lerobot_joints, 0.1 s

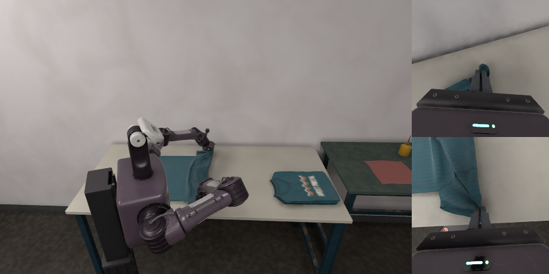R joints 104 -8 -122 102 -30 -11 126, 360 202 46, 16 48 -86, 95 -32 0, 3. L joints 67 72 -88 47 -32 -9 113, 550 770 45, 46 48 -74, 72 -69 0, 3. Torso joints 697. Base. Camera 82 -863 1123, 22 84 -50, 96 -27 -3
{"right_j1.pos": 103.9, "right_j2.pos": -8.2, "right_j3.pos": -121.6, "right_j4.pos": 101.7, "right_j5.pos": -30.3, "right_j6.pos": -11.3, "right_j7.pos": 125.6, "right_grip.pos": 3, "left_j1.pos": 67.2, "left_j2.pos": 71.6, "left_j3.pos": -88.3, "left_j4.pos": 47.1, "left_j5.pos": -31.5, "left_j6.pos": -8.9, "left_j7.pos": 112.7, "left_grip.pos": 3, "t1.pos": 697.0, "forward.pos": 0.0, "left.pos": 0.0, "turn_left.pos": 0.0}

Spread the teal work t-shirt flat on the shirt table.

{"right_j1.pos": 103.9, "right_j2.pos": -8.2, "right_j3.pos": -121.6, "right_j4.pos": 101.9, "right_j5.pos": -30.4, "right_j6.pos": -11.5, "right_j7.pos": 125.8, "right_grip.pos": 0, "left_j1.pos": 67.2, "left_j2.pos": 71.8, "left_j3.pos": -88.3, "left_j4.pos": 47.3, "left_j5.pos": -31.5, "left_j6.pos": -9.0, "left_j7.pos": 112.7, "left_grip.pos": 0, "t1.pos": 697.0, "forward.pos": 2.9, "left.pos": -1.1, "turn_left.pos": 0.0}
